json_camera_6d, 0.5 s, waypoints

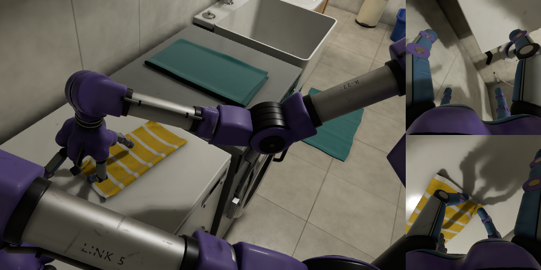R -309 91 847, -30 66 68, -69 -65 33, 37, tips 0 -28 179, 144 0 159, 0 28 179, -144 0 159. L -252 231 458, -12 73 68, 21 -65 73, 195, tips 0 110 179, 110 0 179, 0 -110 179, -110 0 179. Camera 725, 12 -70 -70
{"right": {"position": [-0.309, 0.091, 0.847], "rotation": [-0.663, 0.370, -0.651, -0.685, -0.650, 0.329], "gripper": 0.037, "thumb": [0.000, -0.028, 0.179], "index": [0.144, 0.000, 0.159], "middle": [0.000, 0.028, 0.179], "ring": [-0.144, 0.000, 0.159]}, "left": {"position": [-0.252, 0.231, 0.458], "rotation": [-0.970, -0.229, 0.079, 0.213, -0.648, 0.732], "gripper": 0.195, "thumb": [0.000, 0.110, 0.179], "index": [0.110, 0.000, 0.179], "middle": [0.000, -0.110, 0.179], "ring": [-0.110, 0.000, 0.179]}}

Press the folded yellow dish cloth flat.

{"right": {"position": [-0.325, 0.077, 0.855], "rotation": [-0.663, 0.370, -0.651, -0.685, -0.650, 0.329], "gripper": 0.037, "thumb": [0.000, -0.028, 0.179], "index": [0.147, 0.000, 0.157], "middle": [0.000, 0.028, 0.179], "ring": [-0.146, 0.000, 0.157]}, "left": {"position": [-0.252, 0.231, 0.458], "rotation": [-0.970, -0.229, 0.079, 0.213, -0.648, 0.732], "gripper": 0.195, "thumb": [0.000, 0.110, 0.179], "index": [0.110, 0.000, 0.179], "middle": [0.000, -0.110, 0.179], "ring": [-0.110, 0.000, 0.179]}}
